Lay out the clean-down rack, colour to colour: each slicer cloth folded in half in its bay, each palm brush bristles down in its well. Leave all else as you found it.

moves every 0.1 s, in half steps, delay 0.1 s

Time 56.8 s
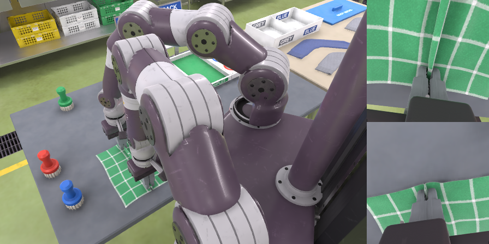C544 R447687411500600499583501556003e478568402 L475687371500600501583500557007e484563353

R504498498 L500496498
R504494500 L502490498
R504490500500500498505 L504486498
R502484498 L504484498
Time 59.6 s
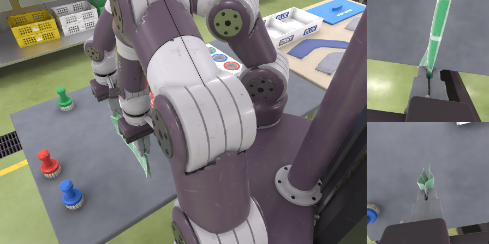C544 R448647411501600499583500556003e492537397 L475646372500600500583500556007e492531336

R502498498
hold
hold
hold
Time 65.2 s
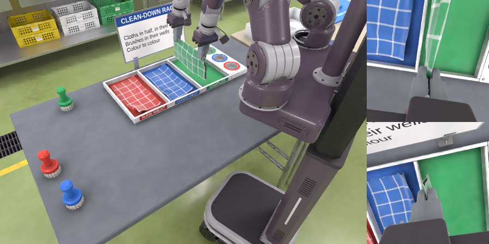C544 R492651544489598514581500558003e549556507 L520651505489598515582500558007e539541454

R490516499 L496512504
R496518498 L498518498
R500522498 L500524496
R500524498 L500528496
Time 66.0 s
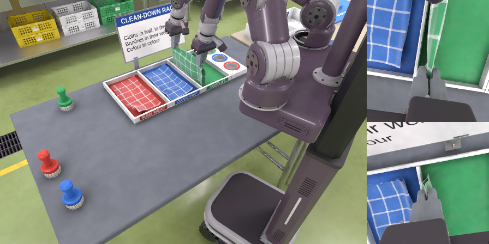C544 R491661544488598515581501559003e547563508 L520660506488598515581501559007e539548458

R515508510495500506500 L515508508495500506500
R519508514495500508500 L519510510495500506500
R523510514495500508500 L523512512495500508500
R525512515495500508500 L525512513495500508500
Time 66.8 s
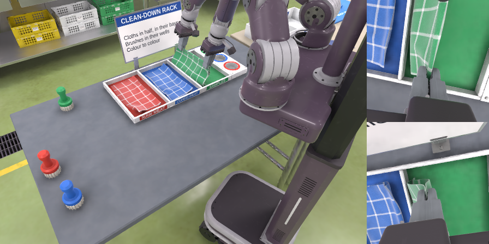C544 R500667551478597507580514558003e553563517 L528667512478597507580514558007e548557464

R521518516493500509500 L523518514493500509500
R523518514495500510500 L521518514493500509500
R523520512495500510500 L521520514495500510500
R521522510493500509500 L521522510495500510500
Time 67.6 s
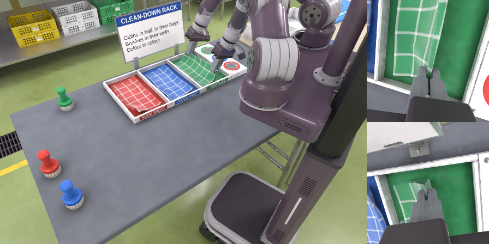C544 R508678557465594498577530556003e561571526 L537677519465594498577530556007e558573471

R515520508495500508500 L513522507495500506500
R512516505 L511520507498500504500
R510514505 L510516505
R508512503 L506512501
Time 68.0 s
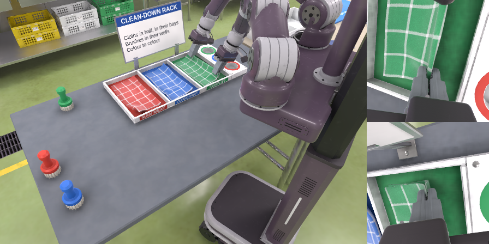C544 R511682559462592495576534555003e563575528 L540682520462592495576534555007e560581473

R506508501 L504506500
R504504498 L504506498
R502502498
R502500498
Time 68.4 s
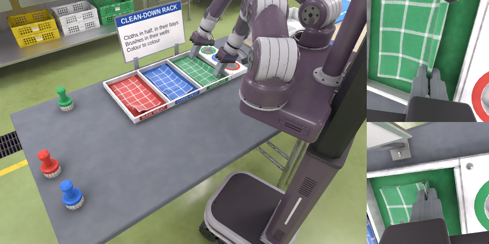C544 R512684560462592495576534556003e563577529 L540683521462592496576534555007e560582473

hold
L500498498
R500498498500500500520 L500498498500500500517
hold
hold
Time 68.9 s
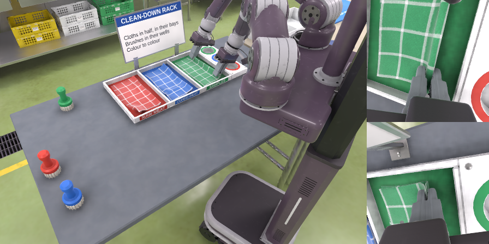C544 R512684560462592495576534555021e563577529 L540683521462592496576534555024e560582473

hold
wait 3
L502498498
R502496498 L502496498
L502496498
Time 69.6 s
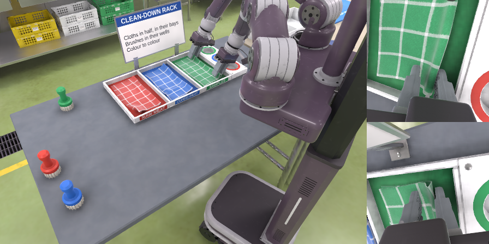C544 R512684560462592495576534555023e563577529 L541683521462592496576534555024e561582473

R504496500 L502496498
R506494501 L504494500
R506490503502500498500 L506488503502500498500
R506484503502500496500 L506482503504500496500
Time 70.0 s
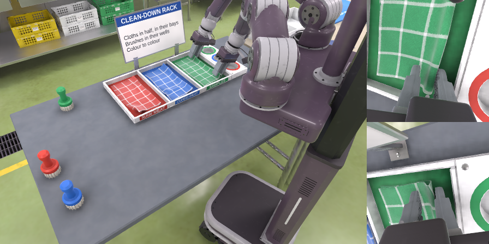C544 R513683561462593496576534556023e564576529 L541682522462593496576533555024e561581473

R506480503505500494500 L506480503505500494500
R506476503505500494500 L506478501505500494500
R506474501505500492500 L506476501505500492500
R506472501507500491500 L504474500507500491500
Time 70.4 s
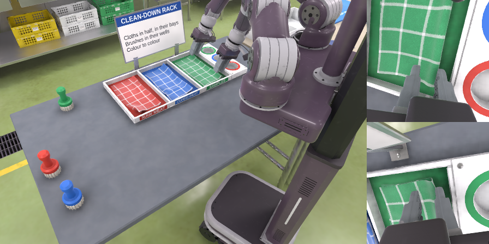C544 R514678562466594499577529556023e564571528 L543678523467594500578528556024e560576472

R504470500509500489500 L502472498507500489500
R504466500512500485500 L502468498510500485500
R504466500512500483500 L504468498512500485500
R502472498509500487500 L502474498509500487500
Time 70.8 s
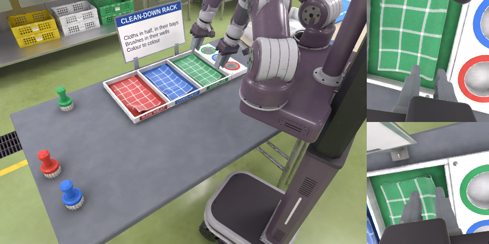C544 R515672562476597506580516558023e561564525 L543672523476597507580516558024e557567470

R500478498507500491500 L502480500507500491500
R500488498505500494500 L502488500
hold
hold
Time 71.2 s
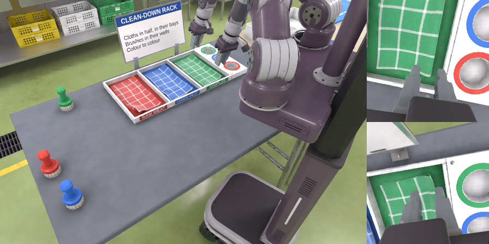C544 R515669562480598509580511559023e560562524 L543669523480597510581511558024e556564469

hold
R497496494500498500540 L489496487500498498538
R491492491502496500500 L478494476
R485490490502494500500 L467492467502498498500
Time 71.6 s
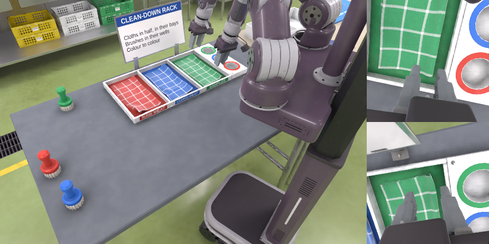C544 R514669562480598509579511560063e560562523 L541669521481598510580510559054e554562468

R481488488504494500500 L460488462502498498500
R479486488504492500500 L452484455502496498500
R475482485504490500500 L447482448
R473480485504490500500 L440482440502494500500
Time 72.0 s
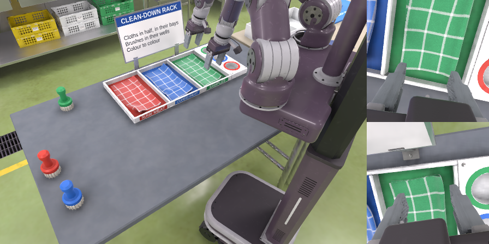C544 R509666560479597511576509565063e558561521 L531666512482598511579508561062e548555463

R472480483506490501500 L434482435502494498500
R470482481506488501500 L430480435502494498500
R468482481506488501500 L428480435500494498500
R468480483506488501500 L426482434500494498500
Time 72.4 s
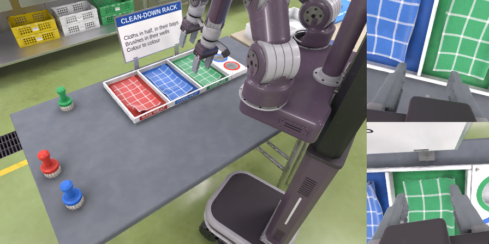C544 R503663556478597513570506571063e555559517 L516662499483598512576505564062e538548455

R465478484506488501500 L426482434502494498500
R467480485504488500500 L428480435502494498500
R469482485504488500500 L430480435
R471484485506488501500 L434482439502496500500
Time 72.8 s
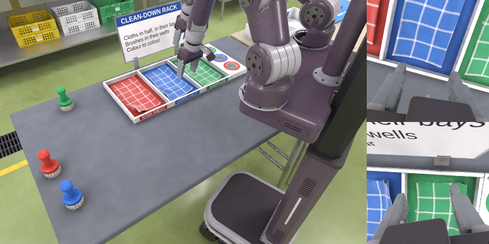C544 R496659554477596514563504577063e553559514 L501659485484598514574502567062e527542447

R473484487506490503500 L437484442502494498500
R477484488504490502500 L443484446
R479484490504492500500 L449486451500496500500
R483488490504492500500 L458490460500496500500
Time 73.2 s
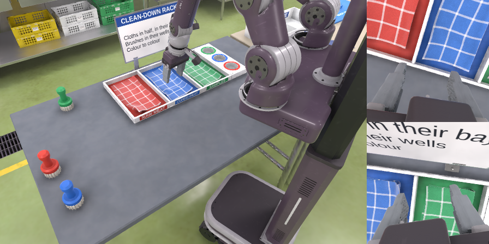C544 R490656551475596516557501582063e551559512 L488656473485598515572500569062e519538439

R487490493502494500500 L465492468500496500500
R491492493502496500500 L476492476
L485492484500498500500
R500496498
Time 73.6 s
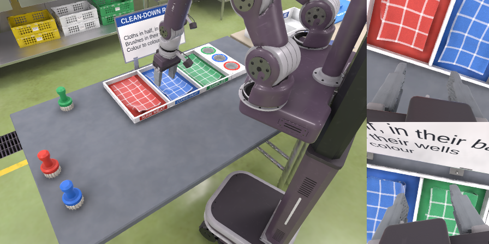C544 R488655550475595517555500584063e550559511 L483654468485598515571500571062e516537436

hold
L502498498
hold
hold
hold
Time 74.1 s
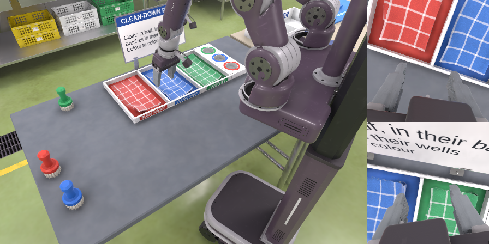C544 R488655550475595517555500584063e550559511 L482654468485598515571500571062e516537435

hold
L502500500
hold
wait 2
B501502501
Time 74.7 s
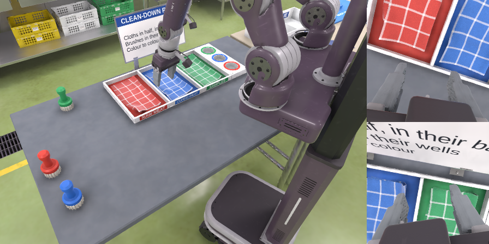C544 R488655550475595517555500584063e550559511 L482654468485598515571500571062e516537436

B503508502
B507517505
R498498496 B510526508
B513535511
